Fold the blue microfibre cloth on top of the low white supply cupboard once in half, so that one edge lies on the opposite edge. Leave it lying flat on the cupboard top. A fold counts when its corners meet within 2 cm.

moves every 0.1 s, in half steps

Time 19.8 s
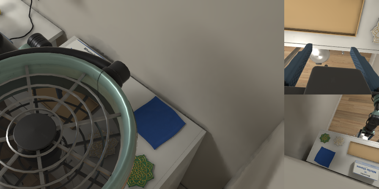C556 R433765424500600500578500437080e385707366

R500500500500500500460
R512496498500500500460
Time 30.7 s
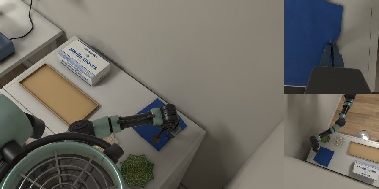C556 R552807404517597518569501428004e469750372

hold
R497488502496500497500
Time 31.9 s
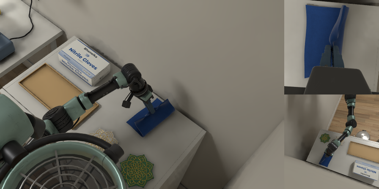C556 R530796426540592494566467432004e446752385

R465544535486500487500
R479542523490500490500
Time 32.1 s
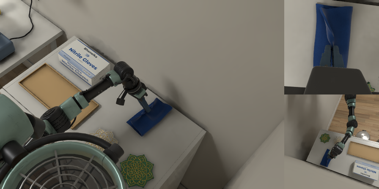C556 R526801429544589489564460434003e444754386

R488532511493500492500
R496516505
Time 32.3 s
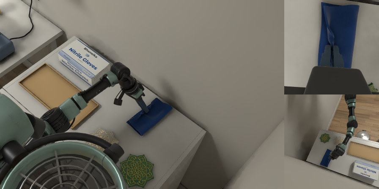C556 R525804430546588488563458434003e443756385

R498506501
hold
hold
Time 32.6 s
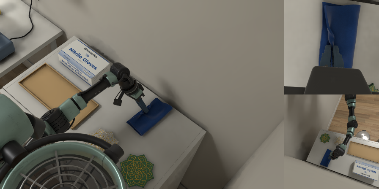C556 R525804430546588488563458434003e443756385

R498498501498500501540
R497494502500500500540
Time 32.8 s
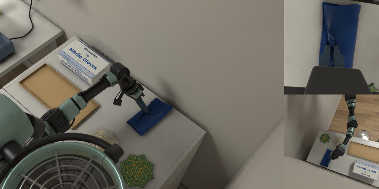C556 R525804430546588487563458435013e443756385

R491484505503500501540
R482474505506500506540
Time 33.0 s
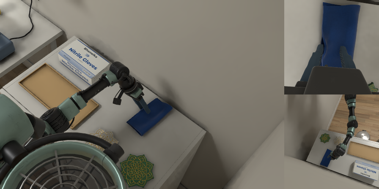C556 R524802431545588488563459434042e442756386

R477456499512500514539
R473442492520500519500
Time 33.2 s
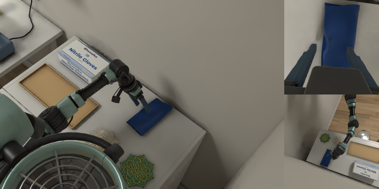C556 R522798431541591492565465433070e440755387

R471432480524500523500
R470430466522500524500e479476512
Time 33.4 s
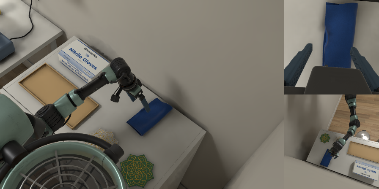C556 R518790429534594501567477430080e438753388

R472438454522500522500
R474448448518500520500
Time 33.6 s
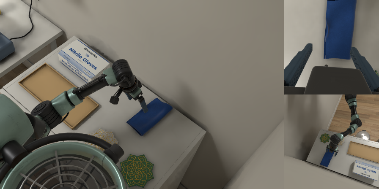C556 R515783424526596510569489428080e436751389

R482466455513500516500e495478507
R489482467509500511500e493474508
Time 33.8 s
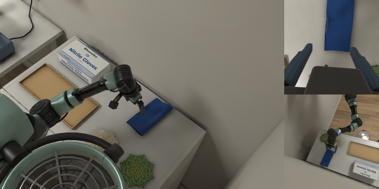C556 R513779419520597515569497428080e435749390

R495492482e496484505
hold
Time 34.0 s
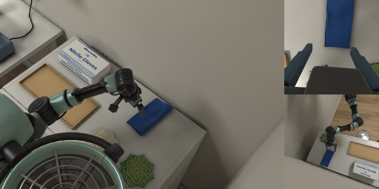C556 R512778417518597517569500428080e434747391

R500500500500500500500
hold
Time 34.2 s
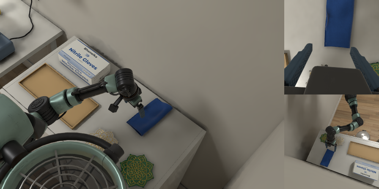C556 R512778417518597517569500428080e434747391

hold
hold
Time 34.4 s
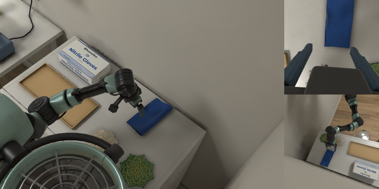C556 R512778417518597517570500428080e434747391

hold
hold
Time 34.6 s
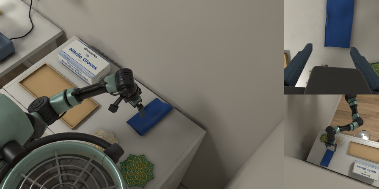C556 R512778417518597517569500428080e434747391

hold
hold
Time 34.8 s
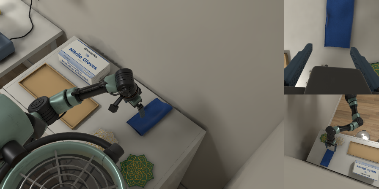C556 R512778417518597517569500428080e434747391

done
